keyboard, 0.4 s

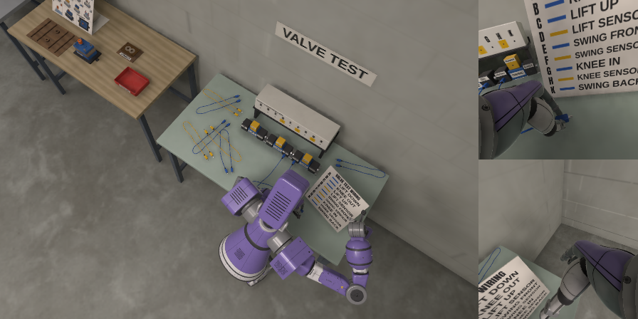R 649 1814 456, -9 84 53, 85 34 -41, 71, tips 16 -12 123, 15 105 124, 6 44 75, -10 40 66. L 425 2147 629, 29 94 -18, -52 0 -86, 0, tips 15 -36 124, 17 -59 125, 6 -44 66, -10 -41 58. Base. Camera 2198, 2 91 41, 100 -2 0

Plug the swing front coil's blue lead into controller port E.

R> x1 L> a2 r20 w1 x1 middle 0 0 -2 ring 0 -1 -2
